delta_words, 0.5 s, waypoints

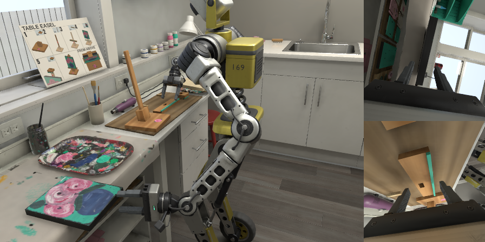R -94 557 1623, -25 82 -52, 89 -1 -45, 75. L -213 604 763, -100 0 9, 0 -100 0, 50. Base. Camera 617, -2 40 92, 100 4 0

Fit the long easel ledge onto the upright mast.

R down 33 near 1 tipaway 0 B500500500
